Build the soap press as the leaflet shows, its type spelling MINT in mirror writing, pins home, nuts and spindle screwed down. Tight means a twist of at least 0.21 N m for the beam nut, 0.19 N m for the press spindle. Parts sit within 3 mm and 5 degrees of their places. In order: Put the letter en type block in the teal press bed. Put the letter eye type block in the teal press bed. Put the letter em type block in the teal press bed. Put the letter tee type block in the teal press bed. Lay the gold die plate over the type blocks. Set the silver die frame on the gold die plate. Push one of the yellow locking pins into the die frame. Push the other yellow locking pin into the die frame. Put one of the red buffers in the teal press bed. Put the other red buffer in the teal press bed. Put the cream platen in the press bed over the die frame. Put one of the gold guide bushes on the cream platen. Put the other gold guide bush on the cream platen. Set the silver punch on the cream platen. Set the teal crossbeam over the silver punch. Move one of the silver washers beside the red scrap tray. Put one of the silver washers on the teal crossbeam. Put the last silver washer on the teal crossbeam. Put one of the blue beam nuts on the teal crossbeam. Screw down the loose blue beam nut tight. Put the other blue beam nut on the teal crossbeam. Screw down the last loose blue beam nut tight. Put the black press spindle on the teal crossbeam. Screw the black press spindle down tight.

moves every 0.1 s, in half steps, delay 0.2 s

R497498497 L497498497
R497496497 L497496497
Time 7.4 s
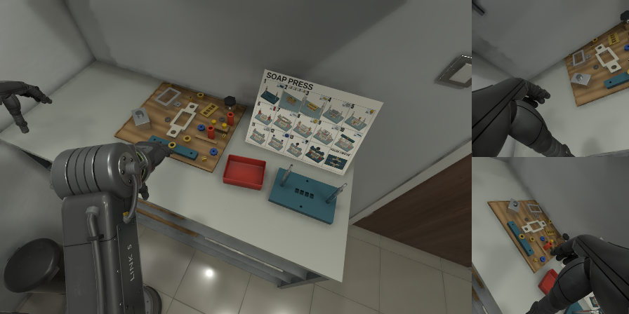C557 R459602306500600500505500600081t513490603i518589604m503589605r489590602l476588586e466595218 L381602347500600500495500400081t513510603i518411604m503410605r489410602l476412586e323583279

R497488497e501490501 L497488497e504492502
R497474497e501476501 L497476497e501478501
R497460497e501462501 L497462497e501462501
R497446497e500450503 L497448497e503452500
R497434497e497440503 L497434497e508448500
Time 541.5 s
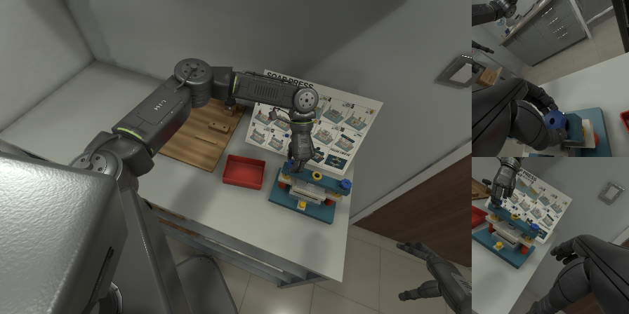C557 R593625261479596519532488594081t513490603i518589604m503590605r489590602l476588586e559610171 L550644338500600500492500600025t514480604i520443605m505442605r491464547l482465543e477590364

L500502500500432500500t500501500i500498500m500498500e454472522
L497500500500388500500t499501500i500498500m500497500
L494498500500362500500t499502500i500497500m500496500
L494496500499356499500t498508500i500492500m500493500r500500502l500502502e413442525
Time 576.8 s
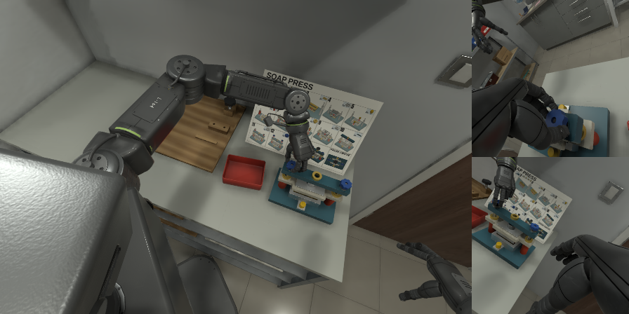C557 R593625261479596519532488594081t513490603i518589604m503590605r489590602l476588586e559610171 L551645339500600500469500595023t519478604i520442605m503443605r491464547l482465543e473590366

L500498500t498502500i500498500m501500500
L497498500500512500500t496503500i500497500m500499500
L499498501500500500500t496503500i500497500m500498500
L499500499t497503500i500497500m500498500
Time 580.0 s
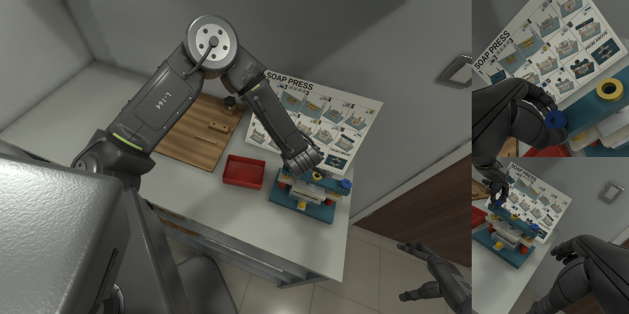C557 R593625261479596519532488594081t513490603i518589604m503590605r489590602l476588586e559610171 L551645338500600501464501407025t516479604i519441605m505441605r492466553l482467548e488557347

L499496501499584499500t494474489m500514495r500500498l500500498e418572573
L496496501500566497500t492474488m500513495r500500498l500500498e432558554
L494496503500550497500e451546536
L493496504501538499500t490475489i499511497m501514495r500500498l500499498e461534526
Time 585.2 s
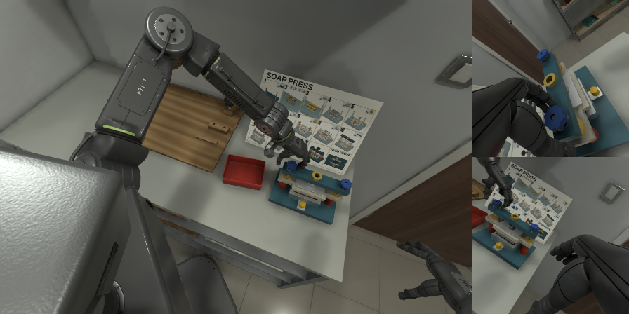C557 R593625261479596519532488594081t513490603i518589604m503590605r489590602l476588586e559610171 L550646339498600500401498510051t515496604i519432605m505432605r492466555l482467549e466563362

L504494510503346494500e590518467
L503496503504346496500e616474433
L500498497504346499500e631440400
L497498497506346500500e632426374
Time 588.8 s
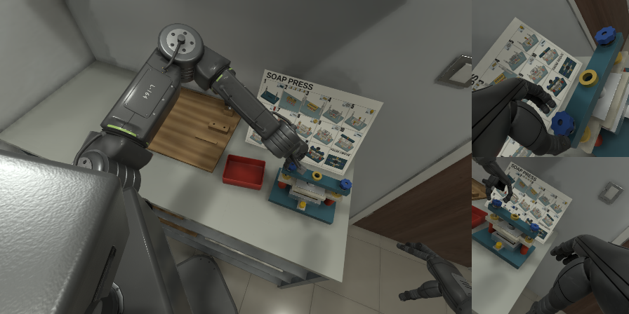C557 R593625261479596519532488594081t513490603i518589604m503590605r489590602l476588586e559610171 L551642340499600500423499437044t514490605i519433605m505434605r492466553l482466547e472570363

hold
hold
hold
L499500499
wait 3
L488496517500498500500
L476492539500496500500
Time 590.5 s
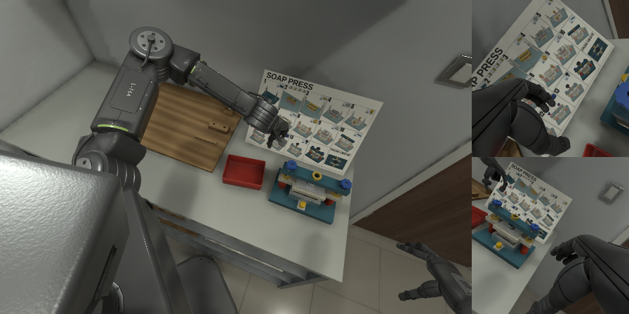C557 R593625261479596519532488594081t513490603i518589604m503590605r489590602l476588586e559611171 L538643363500600499431500428050t513492605i520429605m505429605r492466556l482467550e452577370

L415536622501466501500m500499500
L419532624501472501500
L425530627501478501500
L426528628501482499500
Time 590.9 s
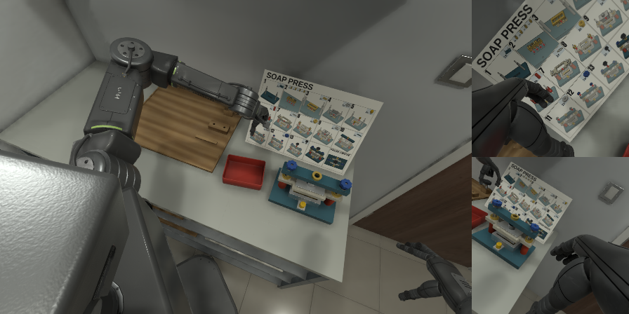C557 R593625261479596519532488594081t513490603i518589604m503590605r489590602l476588586e559611171 L525648382500600499445499417065t513500605i520422605m505422605r492466556l482467550e438584371

L430528630501484499500
L432526631501486499500
L436526630503488500500
L439526627503490500500
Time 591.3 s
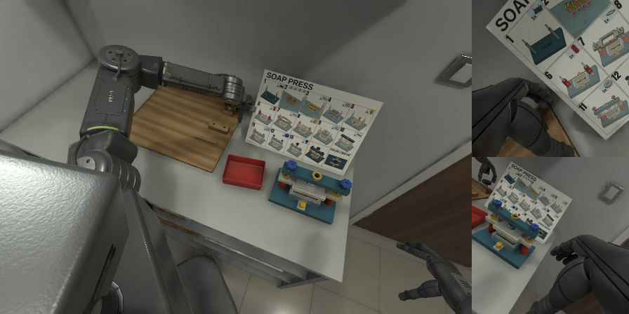C557 R593625261479596519532488594081t513490603i518589604m503590605r489590602l476588586e559611171 L514653403500600499454499411065t513500605i520422605m505422605r492466556l482467550e430588371

L445524616503492500500
L449522601503492500500
L461518575
L472516552
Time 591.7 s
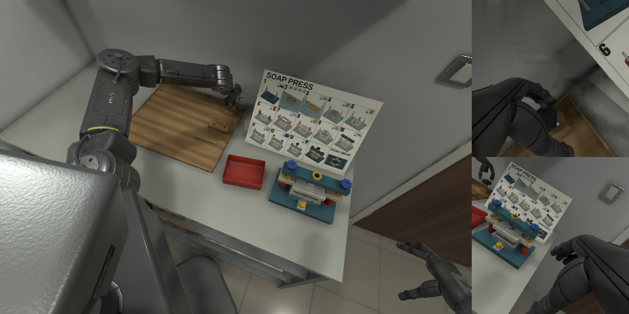C557 R593625261479596519532488594081t513490603i518589604m503590605r489590602l476588586e559611171 L505657423500600499460499409065t513500605i520422605m505422605r492466556l482467550e429590371

L485510528
L493504513501498499500
hold
hold
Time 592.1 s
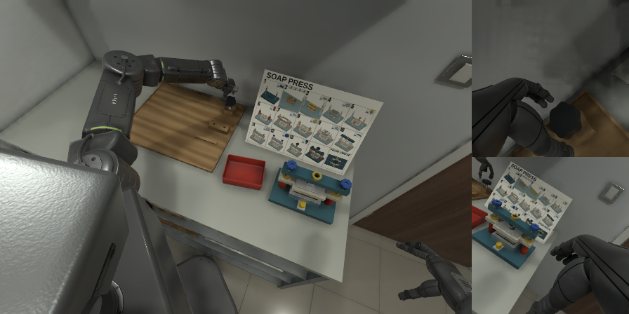C557 R593625261479596519532488594081t513490603i518589604m503590605r489590602l476588586e559611171 L499661433500600500462500408065t513500605i520422605m505422605r492466556l482467550e431591371

hold
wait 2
L502498496
hold
hold
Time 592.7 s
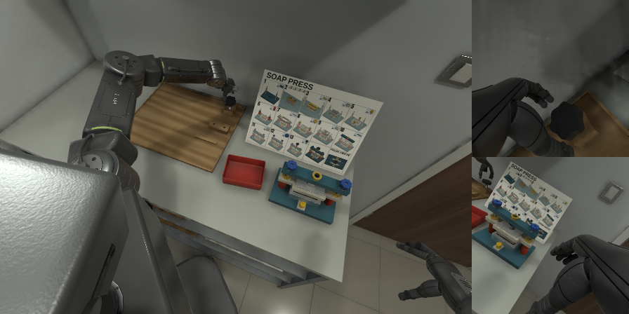C557 R593625261479596519532488594081t513490603i518589604m503590605r489590602l476588586e559611171 L499661434500600500462500407065t513500605i520422605m505422605r492466556l482467550e431591371

hold
hold
L507508499
L514518500499500501500
L516526502
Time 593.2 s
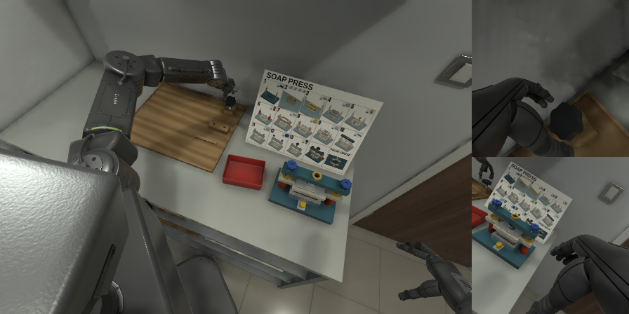C557 R593625261479596519532488594081t513490603i518589604m503590605r489590602l476588586e559611171 L500661434500600500462500407065t513500605i520422605m505422605r492466556l482467550e431591371

L510528502t500498500i500504500m500503500
L504522499t500492500i500509500m500508500
Lt500489500i500513500m500512500
L499506496t500489500i500513500m500512500
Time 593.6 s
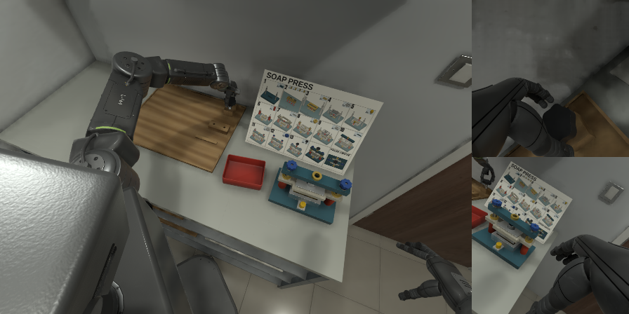C557 R593625261479596519532488594081t513490603i518589604m503590605r489590602l476588586e559611171 L502665434500600499462499407062t513499605i520424605m505423605r492466556l482467550e435592372

Lt500495500i500501500m500510500
Lt500490499i499503500m500503499r500500499
Lt501477497i499508499m500507498r500500497l500500498
Lt502469493i498514497m500512496
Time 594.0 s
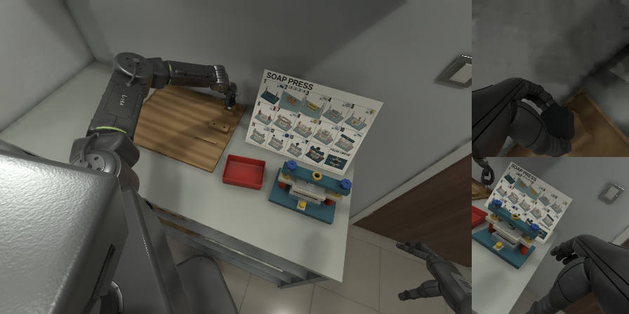C557 R593625261479596519532488594081t513490603i518589604m503590605r489590602l476588586e559611171 L502666434500600500462499407048t513493605i520432605m505433606r492466556l482467550e436593372

Lt502471494i499515498
Lt503469493i498518497m500517496r500500498l501500498
Lr500500498
L499496499i498517497r500500498l501500498
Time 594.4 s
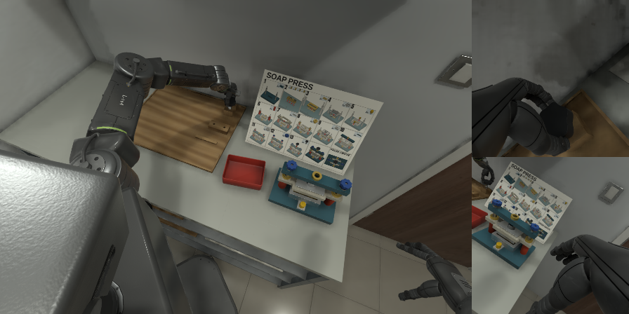C557 R593625261479596519532488594081t513490603i518589604m503590605r489590602l476588586e559611171 L502666434500600499462499407046t513490605i520433605m505432605r492466553l482467548e436593372

L499486499t503469492r500500498l500500498
L497474497
L496452498m500515496r499500498l500500498
L496436496
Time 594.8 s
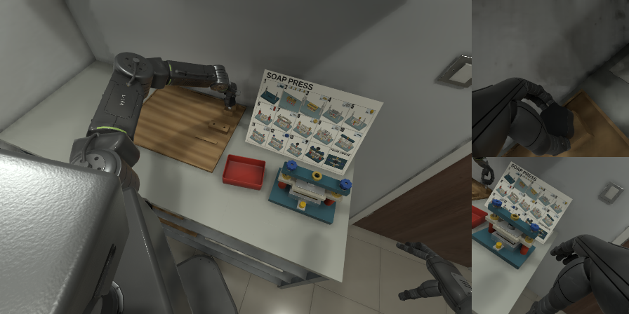C557 R593625261479596519532488594081t513490603i518589604m503590605r489590602l476588586e559611171 L502666434500600499462499407045t513491605i520433605m505432605r492466550l483467545e436593372

L502434482500504500500
L512440464500510500500r500499499l500499499
L528450434500514500500
L540456409500516500500
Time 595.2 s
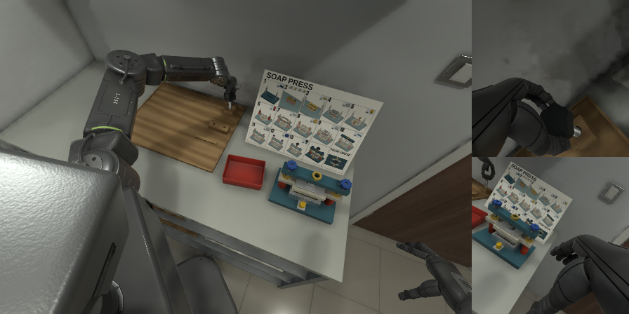C557 R593625261479596519532488594081t513490603i518589604m503590605r489590602l476588586e559611171 L502657433500600499461499408045t513491605i520433605m505432605r492466549l482467544e433591371

L552458387500516500500e485488495
L557460374500518500500r500499499l500499500e496486498
L561460367500518500500
L563462366500516500500
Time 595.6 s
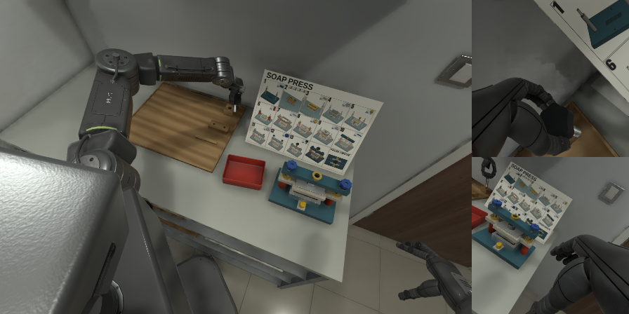C557 R593625261479596519532488594081t513490603i518589604m503590605r489590602l476588586e559611171 L508651420500600500454500411045t513491604i520433605m505432605r492465548l482466543e429590371

L564462364500516500500
L567462364500516500500
L574462366500518500500e558472506
L580462369499520501500
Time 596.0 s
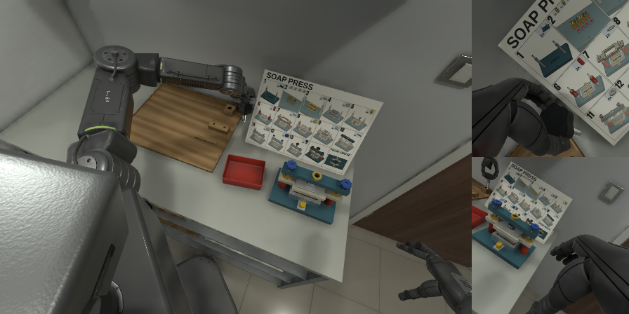C557 R593625261479596519532488594081t513490603i518589604m503590605r489590602l476588586e559610171 L518645399500600501446500416045t513490604i520433605m505432605r492465547l482465543e430588371

L586460376499522501500
L592458385499524501500
L597454391499524499500
L599454392499522499500e608462486
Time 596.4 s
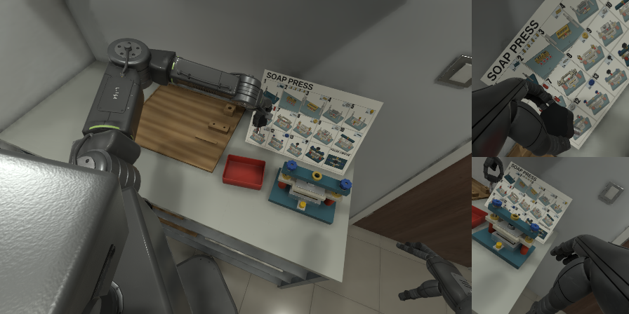C557 R593625261479596519532488594081t513490603i518589604m503590605r489590602l476588586e559610171 L530639380499600501438500422045t513490604i520433605m505432605r492465547l482465543e439583371

L597458391499520499500
L596462386500516500500
L592464382500514500500e617466463
L591464378499512499500e614452452
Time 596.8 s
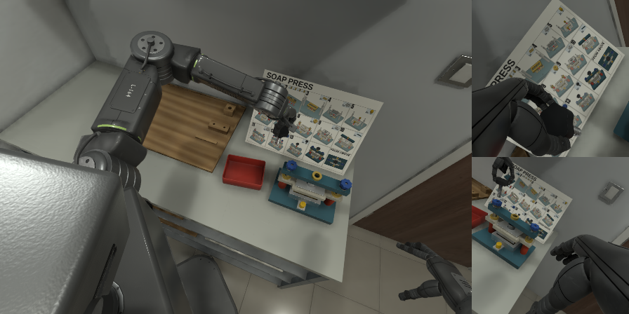C557 R593625261479596519532488594081t513490603i518589604m503590605r489590602l476588586e559611171 L546633363499600500429500429045t513490604i520433605m505432605r492465547l482465543e455578370

L586464376500512497500e612450443
L581466379500512497500e605450436
L571474391501510499500e592454434
L559484408500510500500e576466441
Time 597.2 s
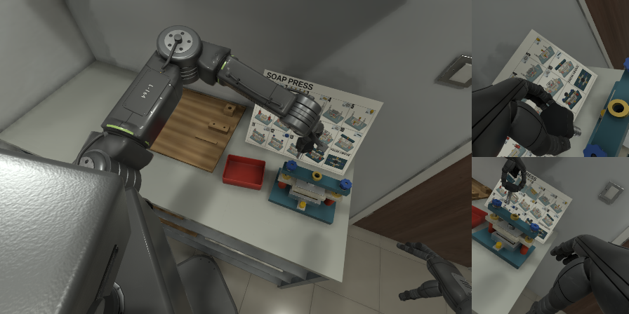C557 R593625261479596519532488594081t513490603i518589604m503590605r489590602l476588586e559610171 L560627344499600500425500434045t513490604i520433605m505432605r492465547l482465543e472571363

L540496437500508500500
L522508462499506499500
L509512483
hold
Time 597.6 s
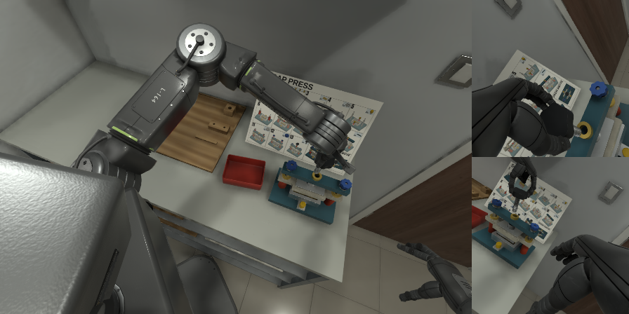C557 R594625261479596519532488594081t513490603i518589604m503590605r489590602l476588586e559610171 L569625330499600501421500438045t513490604i520433605m505432605r492465547l482465543e485565354

hold
hold
hold
hold
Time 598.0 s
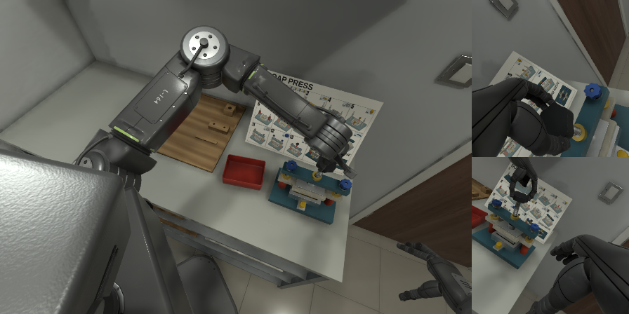C557 R593625261479596519532488594081t513490603i518589604m503590605r489590602l476588586e559610171 L570627329500600500421500439045t513490604i520433605m505432605r492465547l482465543e487566353

hold
L496498501
L496498504
hold
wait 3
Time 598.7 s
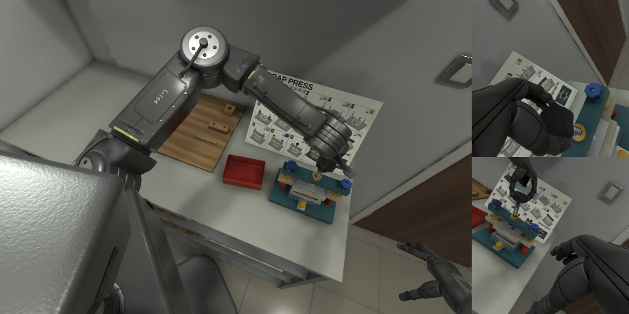C557 R593625261479596519532488594081t513490603i518589604m503590605r489590602l476588586e559610171 L570627329500600500421500439045t513490604i520433605m505432605r492465547l482465543e487566353

hold
L499496501
L501498501
L501500501
hold
R497498500 L499502501
L497504503
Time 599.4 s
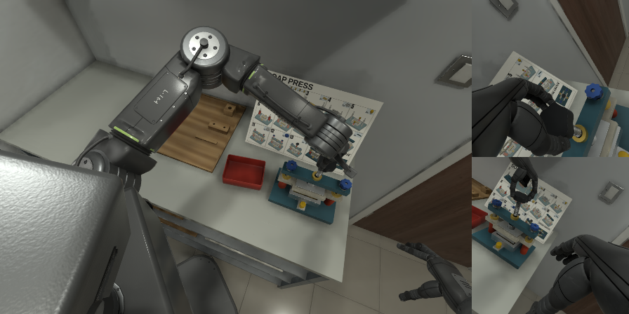C557 R593625261479596519532488594081t513490603i518589604m503590605r489590602l476588586e559610171 L570627330500600500421500439045t513490604i520433605m505432605r492465547l482465543e487566353

L497504503
L497506503
L499506501
L497508500
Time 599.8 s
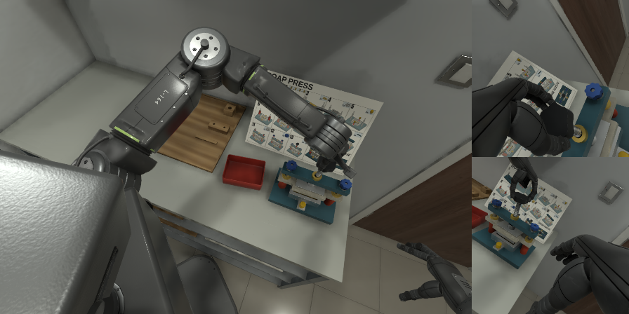C557 R593625261479596519532488594081t513490603i518589604m503590605r489590602l476588586e559610171 L571628330500600500421500439045t513490604i520433605m505432605r492465547l482465543e487567353

L497510500
L496512498
L496514498
L497514500
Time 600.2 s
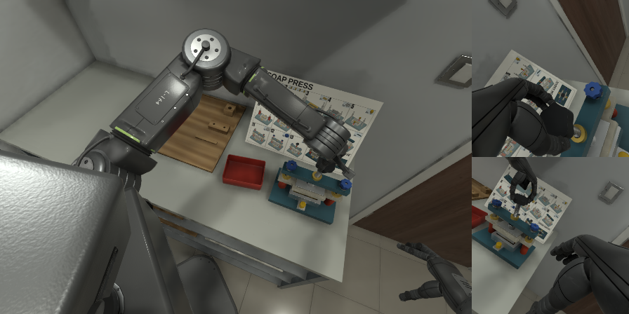C557 R593625261479596519532488594081t513490603i518589604m503590605r489590602l476588586e559610171 L571629330500600500421500439045t513490604i520433605m505432605r492465547l482465543e487567353

L497514500
L497512500
L497512500
L497510500
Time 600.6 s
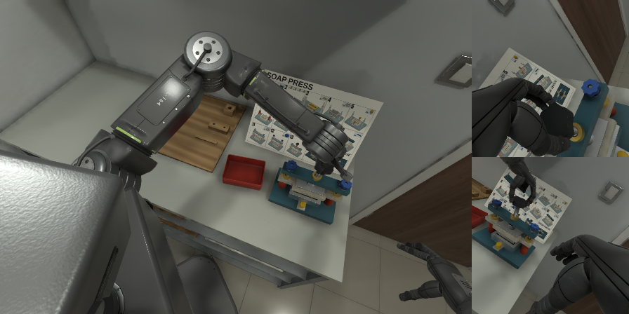C557 R593625261479596519532488594081t513490603i518589604m503590605r489590602l476588586e559610171 L571632330500600500421500439045t513490604i520433605m505432605r492465547l482465543e488569353

hold
hold
hold
hold
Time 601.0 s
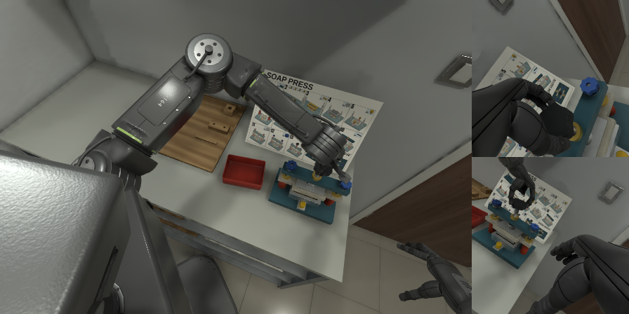C557 R593625261479596519532488594081t513490603i518589604m503590605r489590602l476588586e559610171 L571634330500600500421500439045t513490604i520434605m505432605r492465547l482465543e488570353

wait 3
L499498499
hold
hold
L499498499501540499500t503472494i498515497m500514496r500499499e481504515
L497500497500580500500t503475496i498513498m500513497
L496500498500614500500t503477496i498512498m500512497
L496500498499628499500t502478496m500511497e451528538
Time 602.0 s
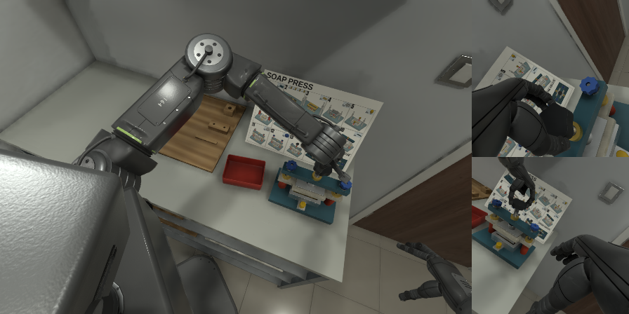C557 R593625261479596519532488594081t513490603i518589604m503590605r489590602l476588586e559610171 L571634330500600500419500442045t513491604i520434605m505432605r492464547l482465543e488570354

L494500500500632497500t502479497i499511499m500510498
L496500501499632496500t501480497
L496500501499632496500t501481497m501510498
L497500503497624497500t501486499i499508499m501507499
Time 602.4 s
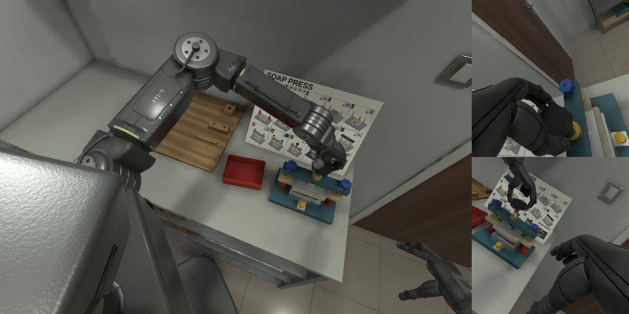C557 R593625261479596519532488594081t513490603i518589604m503590605r489590602l476588586e559611171 L570634330498600501400498501046t513491604i519433605m504432605r492464547l482465543e480573360

L497500503496590496500t500495500i500503500m500502500
L497500500496542496500t499500500i500499500m499499500
L496500501499476499500t498500500i500498500m499498500e491484503
L496500501500420500500t498501500i499498500m500497500
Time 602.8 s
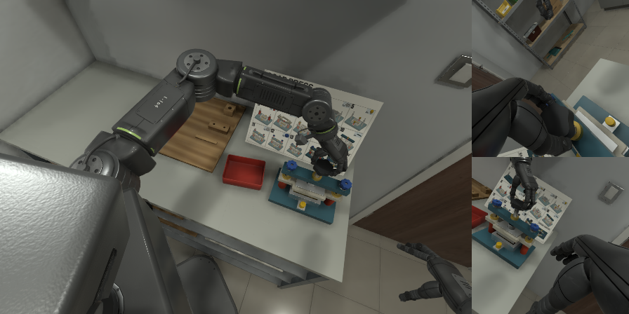C557 R593625261479596519532488594081t513490603i518589604m503590605r489590602l476588586e559611171 L570634330500600501421499561047t515492605i520433606m505432605r492464547l482465543e481584361

L497500500500384500500t498502500i499498500m500497500
L496498498499370499500t499505500i500495500m500495500r500501501l500500501
L497498497497364497500t499508500i500490500m500491500l500501503
L497496497500358497500m501493500r500502505e545444457
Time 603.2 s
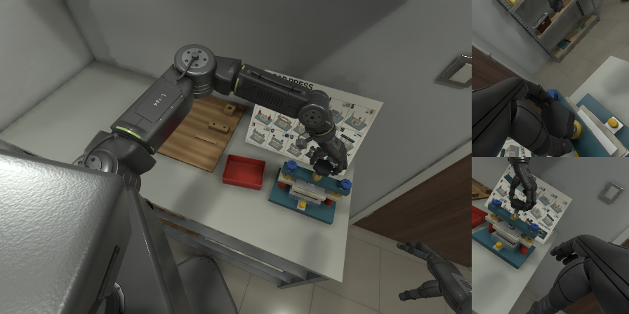C557 R593625261479596519532488594081t513490603i518589604m503590605r489590602l476588586e559611171 L570634331499600502408499539052t513494605i520429606m504429605r492464547l482465543e479579362

L500496500502352496500t500503500i500496500r500501504l500501504
L501494501504348496500e582466430
L500496500504348496500r500500502l500500502e593458406
L499496499504348499500e601444377
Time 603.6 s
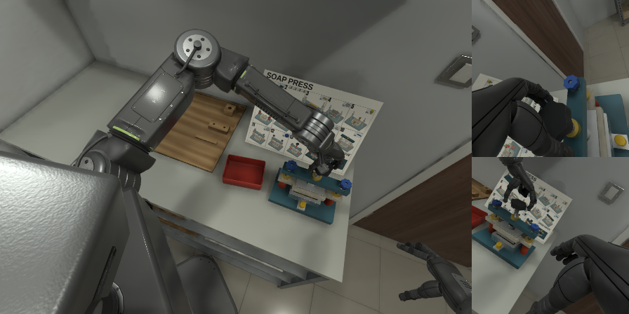C557 R593625261479596519532488594081t513490603i518589604m503590605r489590602l476588586e559610171 L570635330498600499406498466068t512501605i520420606m505421605r492466551l482466546e483569357

L497496500506346500500r500500502l500500501e601450360
L496494498504348502500i500499500m500501500r500500503l501501502e597456341
L497492497504382502500t500494500i500505500m500507500e574470363
L499490496504432499500t500489500i500510500m500512500e545482408
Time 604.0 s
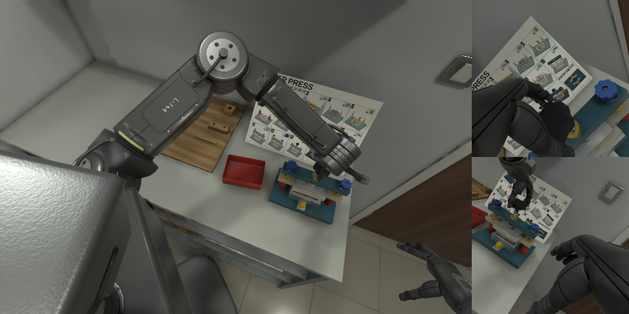C557 R593625261479596519532488594081t513490603i518589604m503590605r489590602l476588586e559610171 L570635330499600499460498409068t513501605i520421606m505421605r492466553l481466548e497562341

L499492496503502500500t500489500i500510500m500512500e505478468
L496498498500568500500t500490500i500510500m500512500e469484537
L494498500500614500500t500490500i500498500m500499500e440492588
L494500497500638500500t499497500i500499500m500502499e421520625
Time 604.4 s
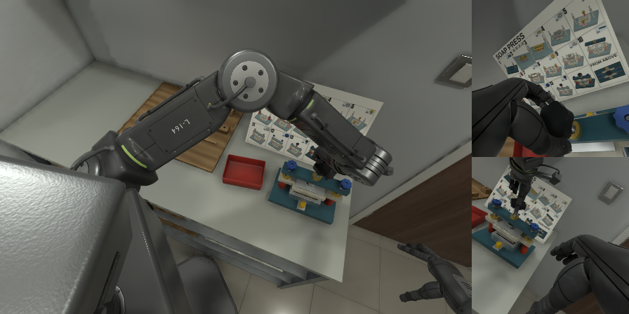C557 R594625261479596519532488594081t513490603i518589604m503590605r489590602l476588586e559610171 L571634330499600500505500400050t513492605i520429606m505429606r492466555l482467550e505557325

L496498496500648500500t499490499i500502499m500504498r500500498l500500498e412544637
L497498500499652499500t499485498i499508499m500510498
L497498500499652499500r500500498l501500498
L496498501499652496500t500484497i499509499m501512498r500500498l501500498e423542582
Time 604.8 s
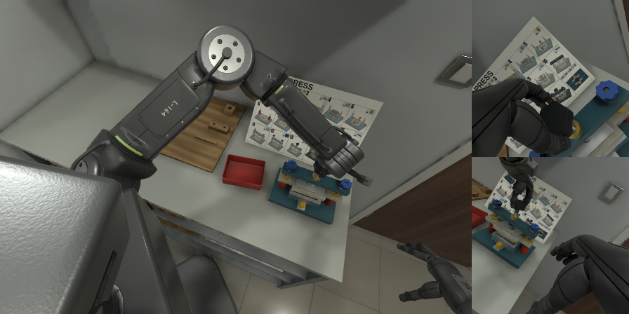C557 R593625261479596519532488594081t513490603i518589604m503590605r489590602l476588586e559610171 L570635330498600500444499417048t514489605i520429606m505429605r492466555l482467550e495558340

L497498500499648496500r500500498
L499498501499642496500r500500498l500500498e455576557
L499496501499638496500i500507500r500500498l500500498
L500496503497638494500
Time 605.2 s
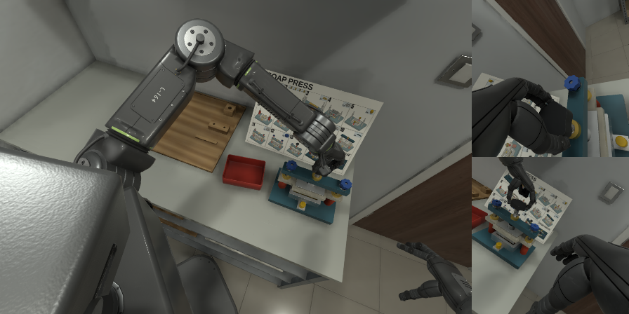C557 R593625261479596519532488594081t513490603i518589604m503590605r489590602l476588586e559610171 L570635330498600501401498484046t513489605i520431605m505430605r492466552l483467547e483564355

L499496501496624496500t500489499i500504500m500506499
Lt499498500i499500500m500501500r500500501l500500501
L499498499496526496500t498500500i499499500m500499500
L497498500499458499500t498501500i499498500m500498500
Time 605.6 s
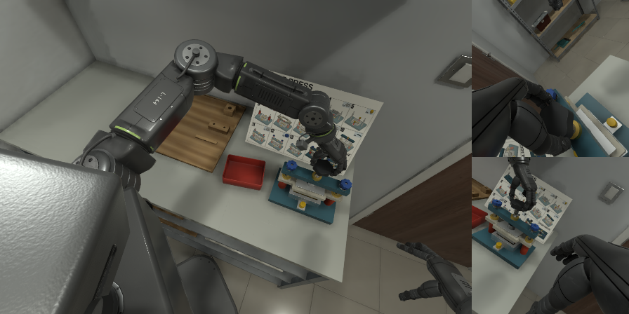C557 R593625261479596519532488594081t513490603i518589604m503590605r489590602l476588586e559610171 L570635330499600502415498553046t514490605i520432605m505431605r492466550l483467545e480579361

L497498500500408500500i500497500m500497500e485432495
L496498498500382500500t499501500i500497500m500496500
L494498497499372499500t500506500i500493500m500492500r500500501l500500501e506426478
L497496497500364497500t500508500i500492500r500500502
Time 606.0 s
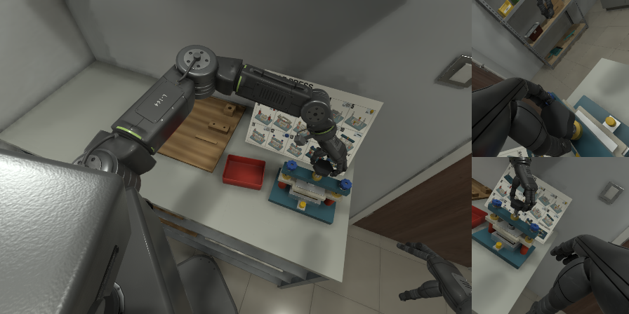C557 R593625261479596519532488594081t513490603i518589604m503590605r489590602l476588586e559610171 L570635330499600501413499549051t513493605i519429605m505429605r492466551l482467546e480579361

L499496499502358496500r499500503l500500501
L503496500503352494500l500500501e566468442
L501494501503348494500t500501500l500500501e584468423
L500496500504348496500r500500501l500500501e594458399
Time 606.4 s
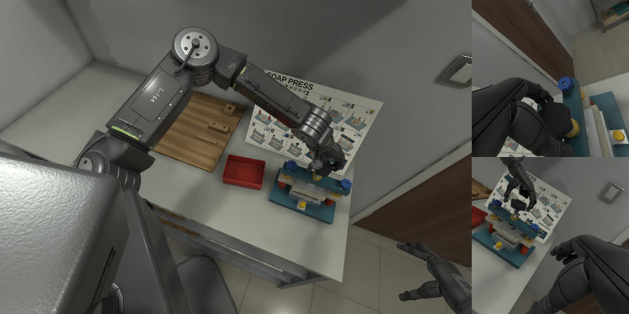C557 R593625261479596519532488594081t513490603i518589604m503590605r489590602l476588586e559610171 L570635330497600500402497481066t512500605i520421605m505422605r492466553l482467547e482568357

L497494500504348499500r500500501l500500501e599450372
L497494500506348500500l500500502e599466364
L496494501506352500500t500499500i500502500m500502500e593474351
L499494499506392500500t500493500i500507500m500508500e568486380
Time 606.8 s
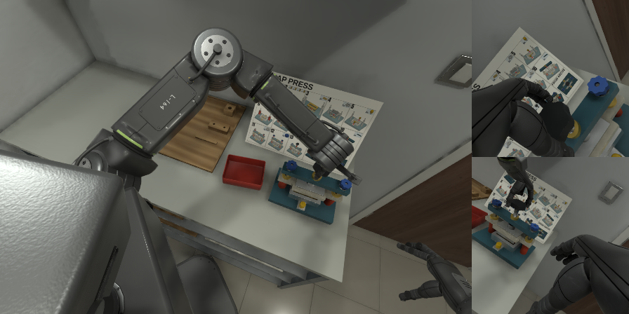C557 R593625261479596519532488594081t513490603i518589604m503590605r489590602l476588586e559610171 L570635330499600498445498416067t512501605i520421605m505421605r491466555l482467549e494562344

L499492499504444499500t500489500i500511500m500512500
L499494499503516500500t500489500i500511500m500512500
L494498500500578500500t500490500i500511500m500505500e465486550
L496498498500620500500t500499500i501500500m500501500e437496593
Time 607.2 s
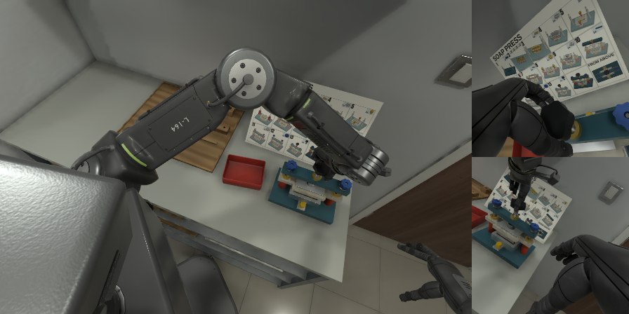C557 R594625261479596519532488594081t513490603i518589604m503590605r489590602l476588586e559610171 L570635330500600500505500400055t512495605i519427605m505428605r491466555l482467550e505558326

L496498496500642500500t500495500i500501500m500502499l501500499e421526628
L496498496500648500500t500488498i499504499m500506498r500500498l501500498e412546634
L497498497499652499500t500484498i499508499m500509498
L496496498500652497500i499509499r500500497l501500498e414544598
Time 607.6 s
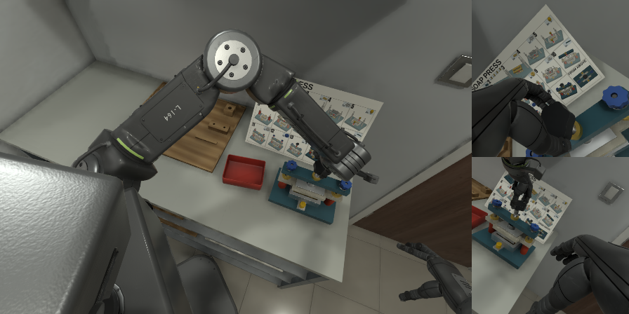C557 R593625261479596519532488594081t513490603i518589604m503590605r489590602l476588586e559611171 L570635330499600500458500409049t513492605i520430606m505430606r491466555l482467550e498557336

L496496498500652497500t501484498i500510499m500511498l501500498
L496496498499648496500r500500498
L497496500499640496500r500500498l500500498e458584557
L499496501497638494500m501511498r500500498l500500498
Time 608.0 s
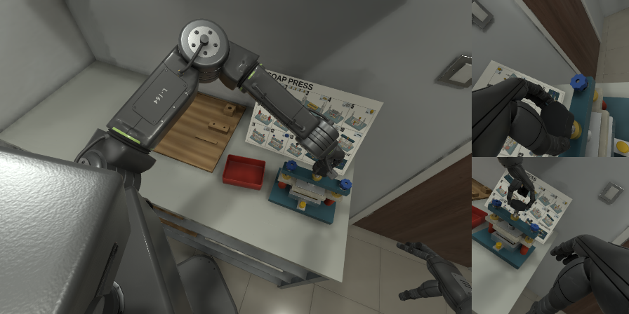C557 R593625261479596519532488594081t513490603i518589604m503590605r489590602l476588586e559610171 L570635330498600501405498468047t513490605i519430605m505430605r492466552l483467547e485563353

L498496504497638494500
L497496503496618496500t500492499i499504500m500505499
L499496501t499500500i499500500m499499500r500500501l500500501
L499496499496536496500t498500500i500499500m499498500
